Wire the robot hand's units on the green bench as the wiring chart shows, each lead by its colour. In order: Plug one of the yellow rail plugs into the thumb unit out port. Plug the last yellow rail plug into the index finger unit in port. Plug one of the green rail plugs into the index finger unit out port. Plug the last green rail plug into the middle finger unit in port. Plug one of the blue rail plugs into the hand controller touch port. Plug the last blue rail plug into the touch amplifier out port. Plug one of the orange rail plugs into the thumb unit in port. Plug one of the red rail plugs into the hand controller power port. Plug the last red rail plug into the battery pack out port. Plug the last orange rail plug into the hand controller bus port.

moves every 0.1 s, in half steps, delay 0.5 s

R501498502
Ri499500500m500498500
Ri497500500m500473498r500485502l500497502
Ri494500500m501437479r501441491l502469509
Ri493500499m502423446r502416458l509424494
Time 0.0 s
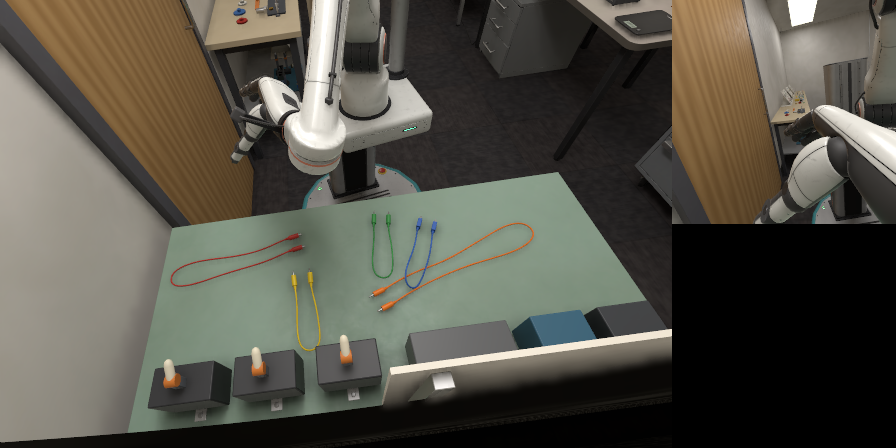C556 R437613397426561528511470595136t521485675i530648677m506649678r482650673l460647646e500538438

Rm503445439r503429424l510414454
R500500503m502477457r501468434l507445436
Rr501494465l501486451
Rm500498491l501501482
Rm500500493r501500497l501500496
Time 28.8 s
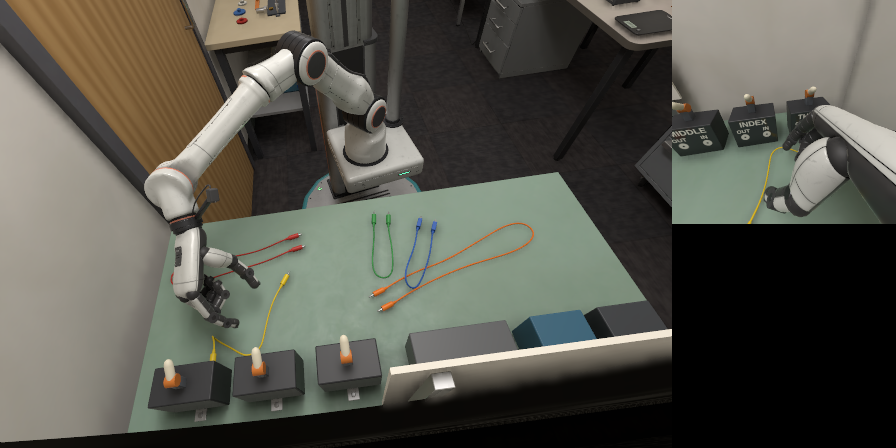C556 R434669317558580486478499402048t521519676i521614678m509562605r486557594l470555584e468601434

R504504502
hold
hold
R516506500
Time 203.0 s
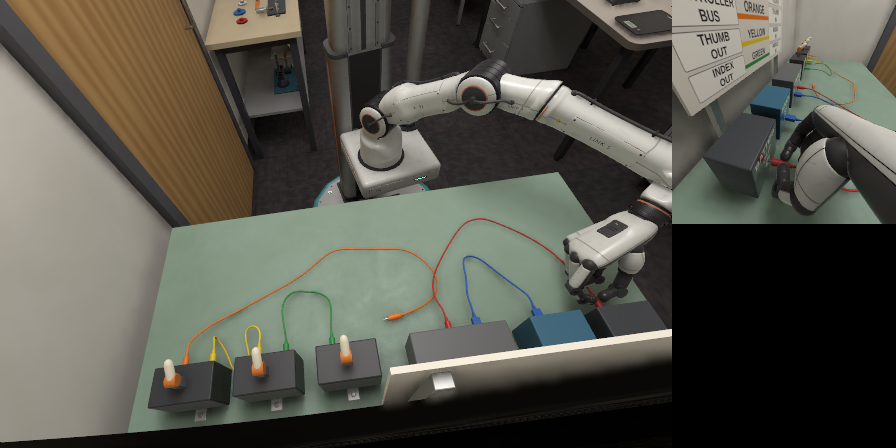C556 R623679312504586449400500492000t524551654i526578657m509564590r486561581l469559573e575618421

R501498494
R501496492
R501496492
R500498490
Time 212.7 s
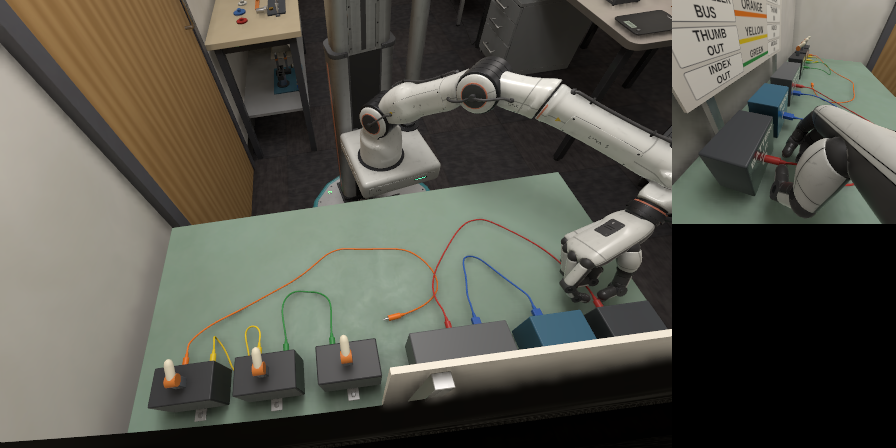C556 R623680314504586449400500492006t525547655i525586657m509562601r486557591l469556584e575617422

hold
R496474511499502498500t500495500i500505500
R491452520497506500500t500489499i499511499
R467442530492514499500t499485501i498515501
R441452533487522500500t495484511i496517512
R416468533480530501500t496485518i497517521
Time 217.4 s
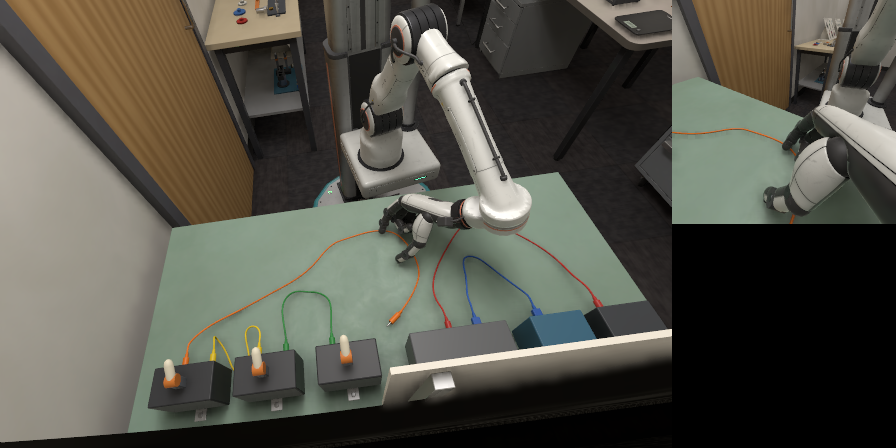C556 R519682359450584478461501592048t522518677i522614678m509562606r486557594l470556585e534588434

R508488428t501504492i501490499
R509496426498496504500t502509495i501494500
R509502426498494504500t501511495i500496500
R509504426497494503500t501508498
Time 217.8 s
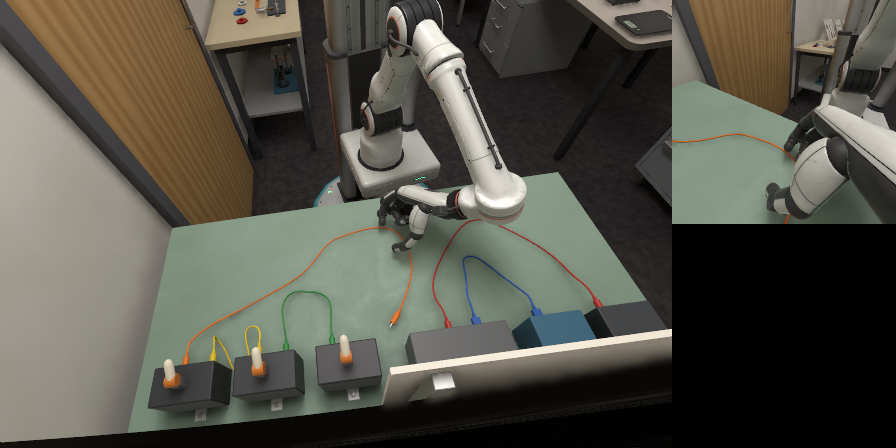C556 R518677360450584478461501592032t522528666i523601660m509562606r486557594l470556585e534588434

R508508428497494503500t500505499
R508514434t500500498i501493497m500500498r500500498l500500498
R506520451496496501500t500498500i500499500m499500500r500499500l500499500
R501524473t500499500i500499500m500500501l501500500
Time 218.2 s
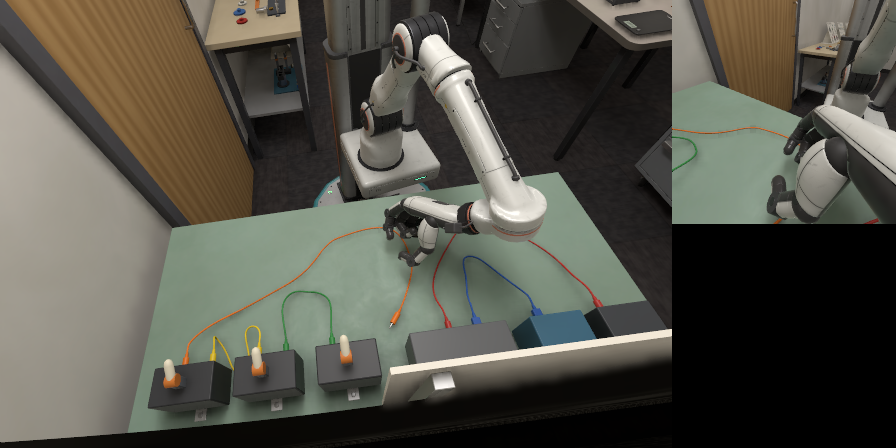C556 R520675345449583478459499591020t524536656i525592657m509562605r486557594l470556585e537595423

R500516490t500502501i499503501r500500501l501500501
R500504497
hold
hold
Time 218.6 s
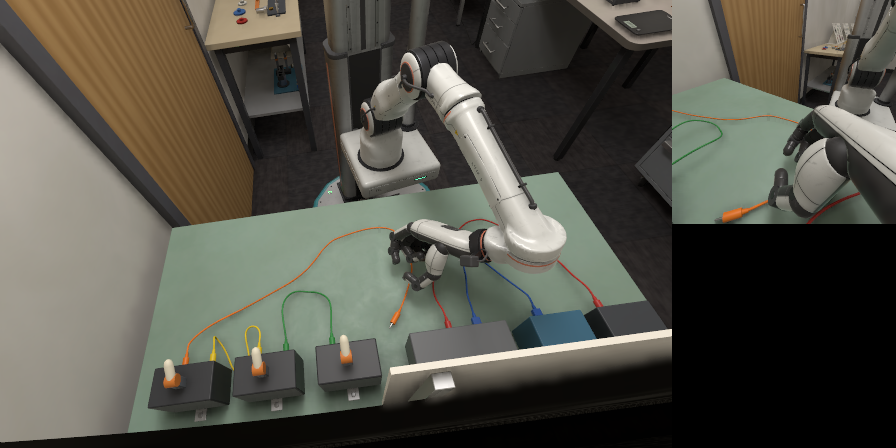C556 R522678330448582476457499590012t524541654i525588655m509562604r486557593l470556584e540604412

R500500487497488503500
R497500474497476505500
R497500471497466505500
R497498471497458503500
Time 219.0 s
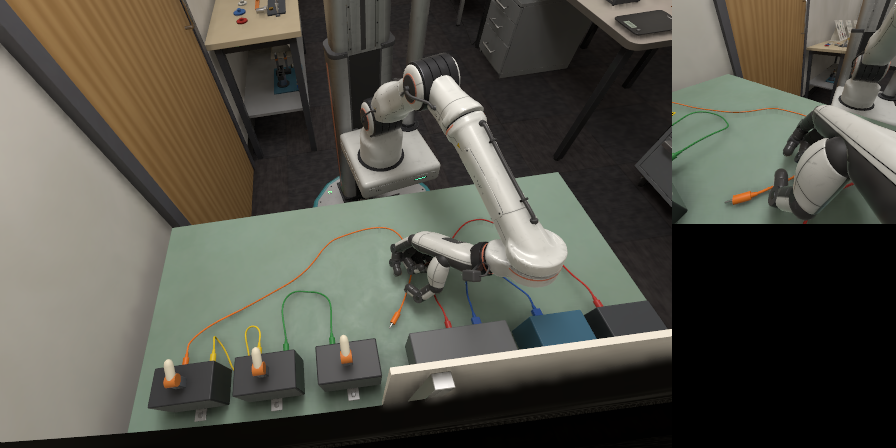C556 R522681328448582475456500590013t524542655i525590656m509562606r486557594l470555585e541605411

R497498471500454500500
R497498471502458499500
R498498473503466497500
R498496476505474496500
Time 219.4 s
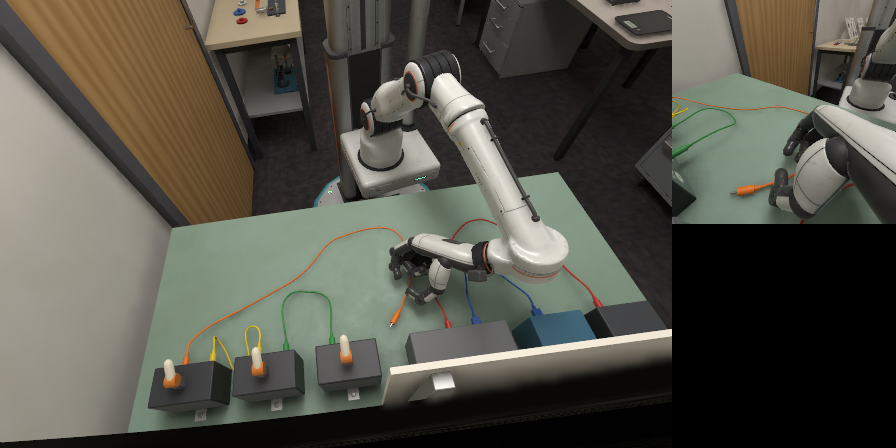C556 R522681323450580468446500584012t524542655i525590657m509562606r486557594l470555585e541603414

R496496485503484497500
hold
hold
R501500502
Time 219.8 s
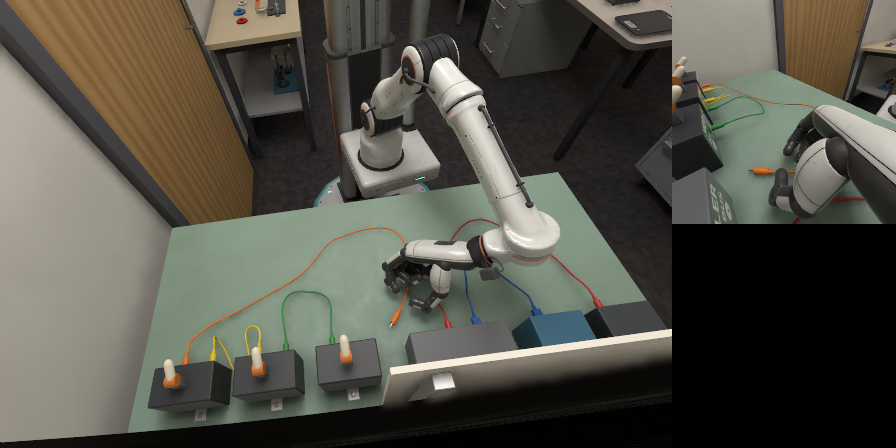C556 R522681316462580454423500563012t524542655i525590657m509562606r486557594l470555585e540598420

R500500500
R492504494
R484510487499502498500
R482516484
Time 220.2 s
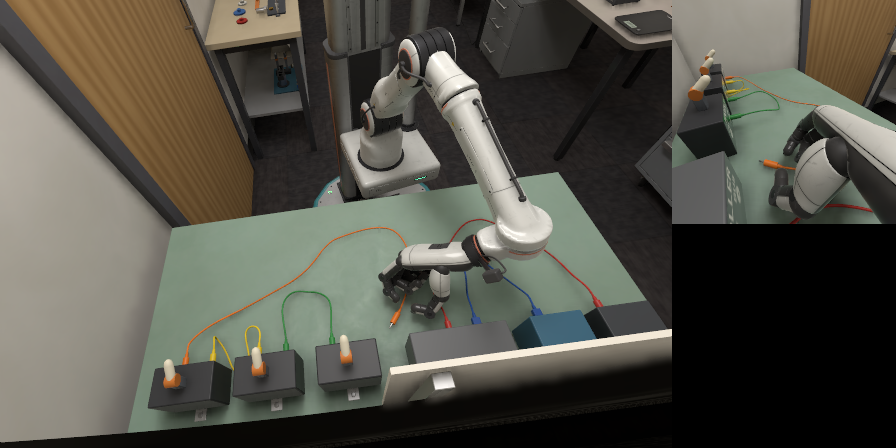C556 R522681313468582452417500555012t524542655i525590657m509562606r486557594l470555585e539597421

R484516487
R489518493
R496518498
R498510501
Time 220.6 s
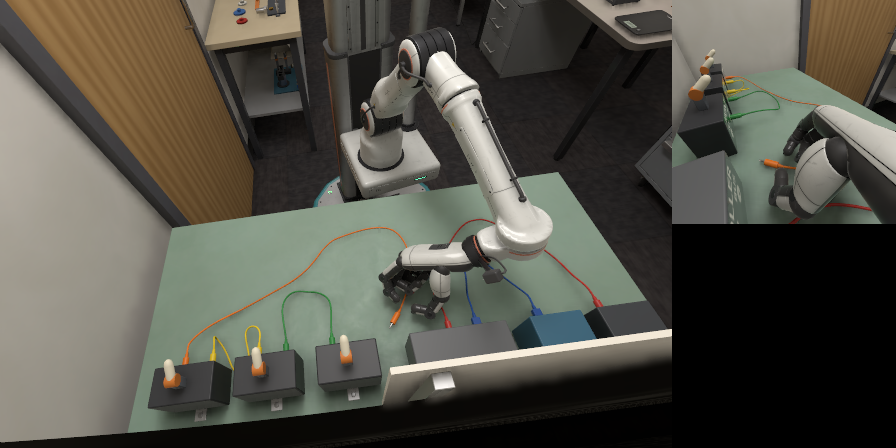C556 R521682312468582452417500556012t524542655i525590657m509562606r486557594l470555585e538598419

hold
hold
hold
hold
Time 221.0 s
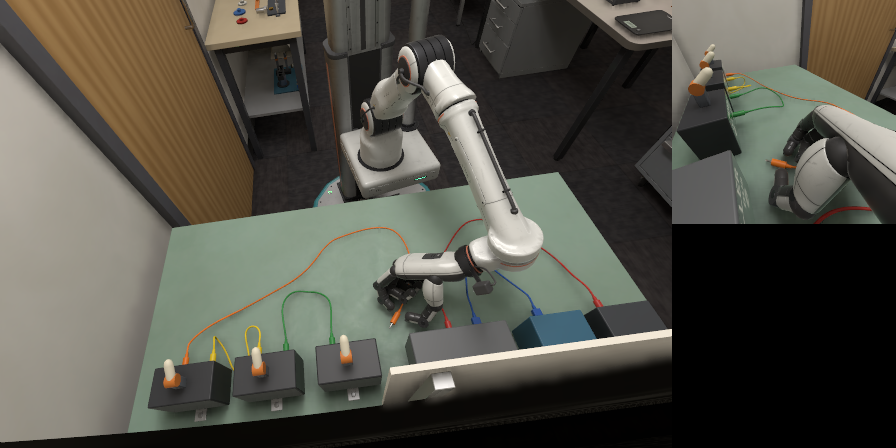C556 R519686309468582452417500556012t524542655i525590657m509562606r486557594l470555585e538599417

R498500501
hold
R498502501t500503500i500497500
Rt500505500i500495500
Rt500505500
Ri500495500
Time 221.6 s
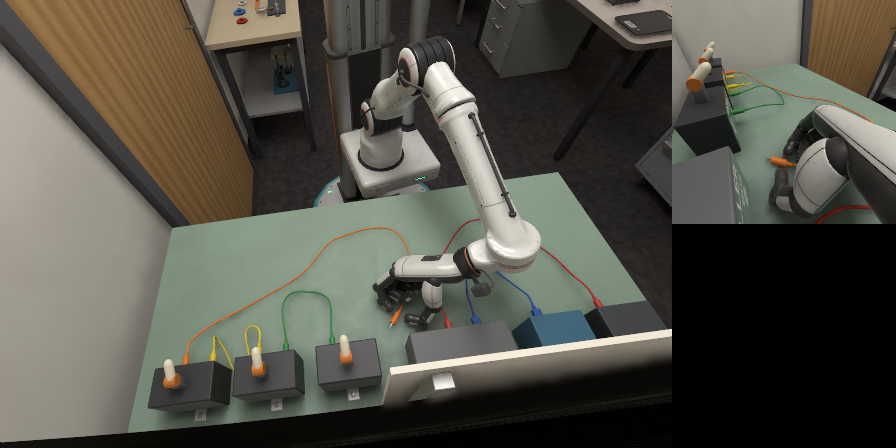C556 R519687309468582452417500556012t524542655i525590657m509562606r486557594l470555585e538599417

Rt500502500i500495500
Rt500502500i501495500
Rt500503500i501494500
Rt500504500i501494500
